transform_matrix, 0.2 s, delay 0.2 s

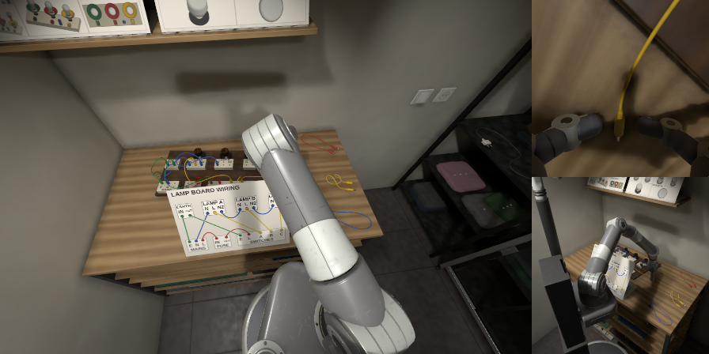R 650 266 8, 13 -1 -99, 62 78 7, 37, tips 0 -33 157, 30 127 154, 0 28 160, -30 125 157. Base. Head 16 55. Camera 9 176 876, 55 16 -82, 27 -96 0
matrix: -0.770 0.624 0.129 0.650 0.628 0.778 -0.011 0.266 -0.107 0.072 -0.992 0.008; gripper: 0.037; thumb: 0.000 -0.033 0.157; index: 0.030 0.127 0.154; middle: 0.000 0.028 0.160; ring: -0.030 0.125 0.157
base: 0.000 0.000 0.000
head: 0.276 0.961

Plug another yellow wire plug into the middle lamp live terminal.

matrix: -0.770 0.626 0.125 0.649 0.629 0.777 -0.017 0.266 -0.108 0.066 -0.992 0.006; gripper: 0.023; thumb: 0.000 -0.026 0.158; index: 0.030 0.125 0.157; middle: 0.000 0.020 0.160
head: 0.274 0.961
